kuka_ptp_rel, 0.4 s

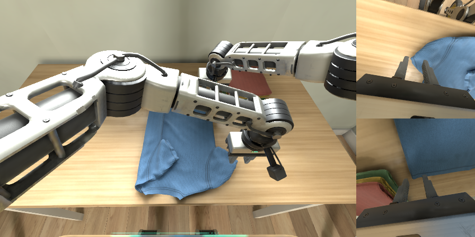R joints 79 19 -107 62 -104 56 -128, 596 -126 847, 29 0 -96, 0 100 0, 34. L joints 76 -22 -107 72 -99 75 -84, 298 -182 857, 0 0 -100, 0 100 0, 34. Torso joints 462. Base. Head 0 54. Camera 113 0 1325, 58 0 -81, 0 -100 0

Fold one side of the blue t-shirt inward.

R: PTP_REL {A1 -0.01, A2 0.12, A3 -0.01, A4 0.03, A5 0.01, A6 -0.04, A7 -0.08}
L: PTP_REL {A1 -0.02, A2 0.01, A3 -0.03, A4 0.07, A5 -0.03, A6 -0.03, A7 0.06}
